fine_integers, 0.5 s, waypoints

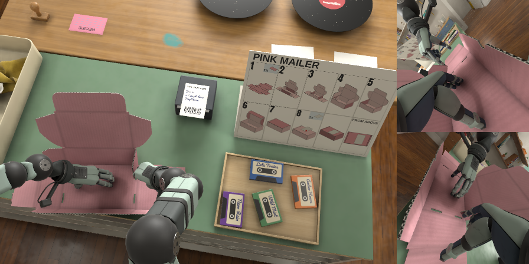R 501 -119 47, 0 0 -100, 55 83 0, 57, tips 13 -10 103, 13 81 106, 5 37 62, -8 34 55. L 500 46 14, 1 -1 -100, -11 99 -1, 81, tips 12 10 103, 18 -88 105, 3 -90 105, -11 -90 103. Base. Camera 224 -263 1100, 38 0 -92, 1 -100 1
50080,-11916,4661,9106,30059,-18,5651,1252,-1013,10333,1255,8105,10565,503,3691,6217,-840,3388,5536,49955,4600,1394,-1724,31314,-231,8060,1233,1049,10297,1755,-8777,10468,346,-8957,10533,-1053,-9004,10255,0,0,0

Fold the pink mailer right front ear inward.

43238,-18758,8912,5102,30855,1121,5988,1244,-1022,10348,1257,8836,10409,505,3690,6206,-842,3388,5526,49884,4645,1163,-1741,31348,-54,8060,1236,1053,10296,1758,-8917,10392,326,-8681,10617,-1047,-8999,10259,13,-5,4
